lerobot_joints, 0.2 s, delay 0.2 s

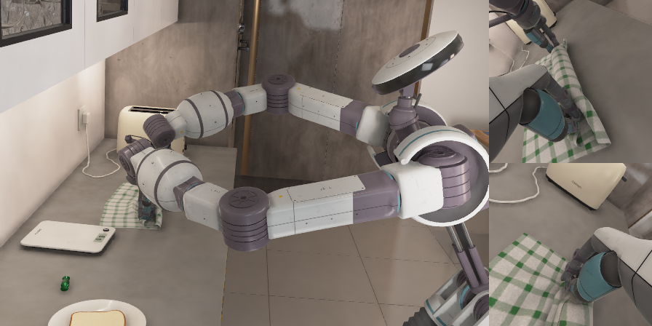R joints 129 40 -115 77 -108 96 -53, 855 -403 25, 0 0 -100, -2 -100 0, 0, tips 21 58 149, 32 68 154, 6 67 153. L joints 105 17 -75 69 97 -64 -39, 839 -121 24, 1 -3 -100, -11 99 -3, 0, tips 23 -50 152, 32 -66 155, 6 -61 152. Torso joints 420. Camera 523 1632 726, 2 -96 -28, -100 -4 7
{"right_j1.pos": 128.5, "right_j2.pos": 39.9, "right_j3.pos": -114.8, "right_j4.pos": 76.7, "right_j5.pos": -107.9, "right_j6.pos": 96.0, "right_j7.pos": -52.8, "right_grip.pos": 0, "right_thumb_x.pos": 21.4, "right_thumb_y.pos": 57.8, "right_thumb_z.pos": 149.4, "right_index_x.pos": 31.6, "right_index_y.pos": 68.3, "right_index_z.pos": 154.0, "right_middle_x.pos": 6.3, "right_middle_y.pos": 67.4, "right_middle_z.pos": 152.9, "left_j1.pos": 105.1, "left_j2.pos": 16.6, "left_j3.pos": -74.7, "left_j4.pos": 68.7, "left_j5.pos": 96.6, "left_j6.pos": -63.7, "left_j7.pos": -38.5, "left_grip.pos": 0, "left_thumb_x.pos": 22.6, "left_thumb_y.pos": -49.6, "left_thumb_z.pos": 152.4, "left_index_x.pos": 32.3, "left_index_y.pos": -65.8, "left_index_z.pos": 154.8, "left_middle_x.pos": 5.9, "left_middle_y.pos": -61.0, "left_middle_z.pos": 152.3, "t1.pos": 419.7}

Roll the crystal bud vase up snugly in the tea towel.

{"right_j1.pos": 129.7, "right_j2.pos": 40.0, "right_j3.pos": -116.2, "right_j4.pos": 77.4, "right_j5.pos": -107.0, "right_j6.pos": 95.6, "right_j7.pos": -52.4, "right_grip.pos": 0, "right_thumb_x.pos": 24.2, "right_thumb_y.pos": 72.8, "right_thumb_z.pos": 143.2, "right_index_x.pos": 29.6, "right_index_y.pos": 52.7, "right_index_z.pos": 147.2, "right_middle_x.pos": 6.6, "right_middle_y.pos": 62.0, "right_middle_z.pos": 150.3, "left_j1.pos": 105.2, "left_j2.pos": 17.0, "left_j3.pos": -74.7, "left_j4.pos": 69.5, "left_j5.pos": 96.4, "left_j6.pos": -63.8, "left_j7.pos": -37.9, "left_grip.pos": 0, "left_thumb_x.pos": 24.5, "left_thumb_y.pos": -72.9, "left_thumb_z.pos": 143.1, "left_index_x.pos": 28.9, "left_index_y.pos": -48.1, "left_index_z.pos": 146.5, "left_middle_x.pos": 6.6, "left_middle_y.pos": -57.0, "left_middle_z.pos": 150.3, "t1.pos": 417.6}
